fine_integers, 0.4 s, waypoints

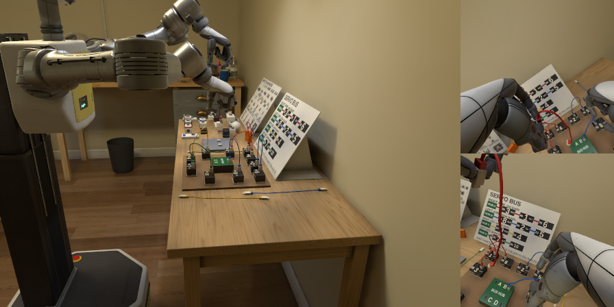R 592 -60 1027, 0 34 -94, 100 1 0, 12, tips 17 32 122, 18 72 123, 7 47 80, -11 43 71. L 598 49 1165, 0 -3 -100, -100 0 0, 0, tips 18 -38 122, 19 -62 123, 7 -49 68, -11 -46 60. Base. Camera 488 -1171 1285, 12 93 -35, 99 -12 1
59200,-6046,102704,-20246,-20374,-3523,1166,1656,3158,12212,1770,7154,12348,692,4734,7974,-1091,4322,7141,59773,4946,116476,22082,-22028,334,41,1771,-3844,12178,1947,-6160,12308,680,-4851,6758,-1117,-4640,6022,0,0,0

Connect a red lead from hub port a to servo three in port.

59009,-5254,99596,-19754,-19906,-4376,1690,1591,2775,12211,1701,7482,12348,682,4757,7916,-1092,4305,7117,59793,4145,117823,22247,-22194,-26,52,1969,-6439,10889,2373,-3814,10852,682,-4827,6786,-1114,-4586,6045,8,-9,-1
